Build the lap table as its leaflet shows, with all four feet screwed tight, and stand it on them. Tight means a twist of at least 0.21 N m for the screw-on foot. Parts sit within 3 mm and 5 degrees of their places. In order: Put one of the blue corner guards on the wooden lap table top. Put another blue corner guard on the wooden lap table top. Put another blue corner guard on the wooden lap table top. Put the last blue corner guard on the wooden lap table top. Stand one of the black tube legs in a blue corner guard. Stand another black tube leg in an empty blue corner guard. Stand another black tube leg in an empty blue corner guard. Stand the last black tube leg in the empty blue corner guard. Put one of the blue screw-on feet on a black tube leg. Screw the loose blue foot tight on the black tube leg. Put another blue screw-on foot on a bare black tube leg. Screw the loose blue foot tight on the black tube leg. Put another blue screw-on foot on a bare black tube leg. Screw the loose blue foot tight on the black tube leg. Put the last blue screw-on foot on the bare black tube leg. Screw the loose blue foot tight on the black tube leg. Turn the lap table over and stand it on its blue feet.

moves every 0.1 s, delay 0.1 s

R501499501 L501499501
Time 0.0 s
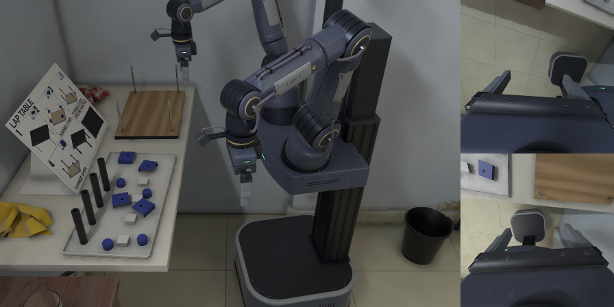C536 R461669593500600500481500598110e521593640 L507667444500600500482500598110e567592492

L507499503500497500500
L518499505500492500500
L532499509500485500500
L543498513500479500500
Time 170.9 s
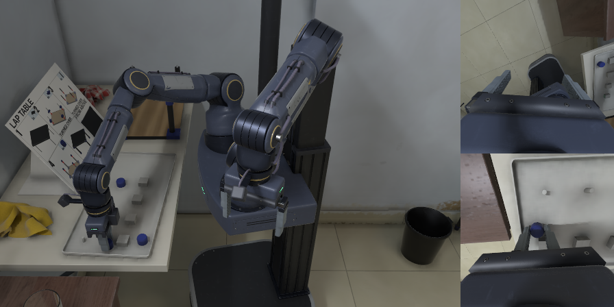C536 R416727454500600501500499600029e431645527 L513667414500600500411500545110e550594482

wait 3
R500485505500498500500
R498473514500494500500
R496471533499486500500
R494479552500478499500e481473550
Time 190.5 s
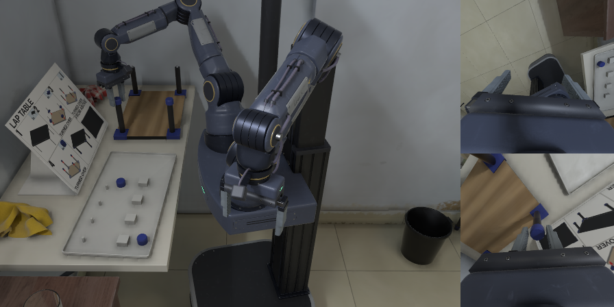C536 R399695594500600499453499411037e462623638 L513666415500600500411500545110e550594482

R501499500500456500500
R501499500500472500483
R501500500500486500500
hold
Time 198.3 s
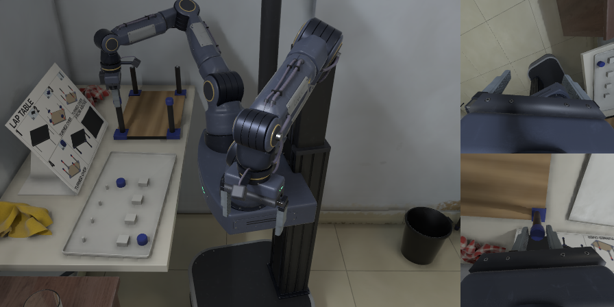C536 R398695594500600500518499402036e460630642 L513666415500600500411500545110e550594482

hold
hold
hold
R501499499500500500490
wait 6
R501500500500524500500
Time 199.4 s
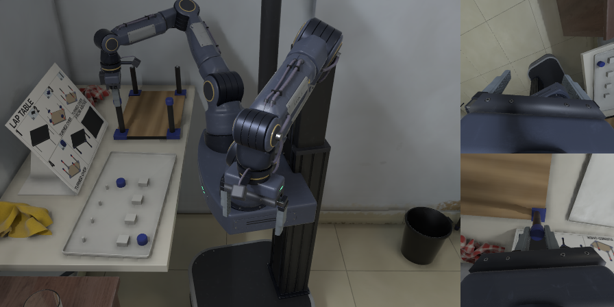C536 R398695594500600500519499402028e460630642 L513666415500600500411500545110e550594482

R501500500500548500500e505485492
R501500500500559500500
R501500500500559500500
R501499500500561500500e505482489
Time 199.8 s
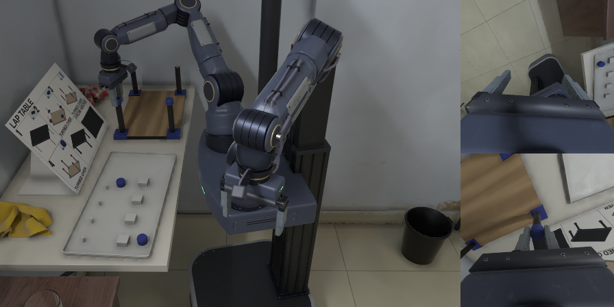C536 R399695594500600499457499410028e461625639 L513667415500600500411500545110e550594482

R501499500500560500500
R501500500500560500500
R501500500500560500500e504484487
R501500500500560500500
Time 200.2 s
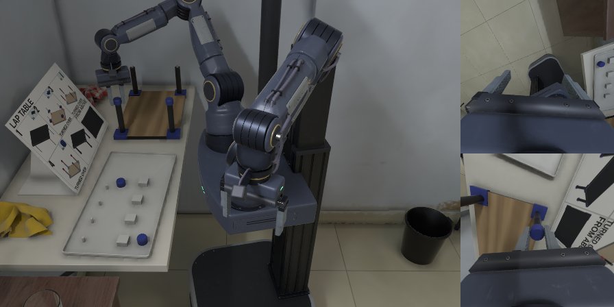C536 R399695593499600499404499473028e463618634 L513666415500600500411500545110e550594482

R501500500500561500500
R501500500500560499500e503488487
R501500500500561499500
R501500500500559499500
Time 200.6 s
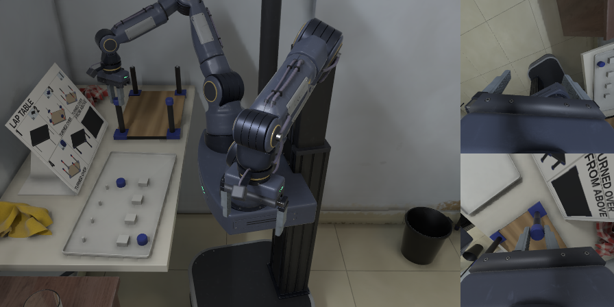C536 R398695593499600500417499556028e464612628 L513667415500600500411500545110e550594482

R501500500500559499500e501491490
R502500500500559499500
R502500500500559500500
R502500500500560500500e502494492
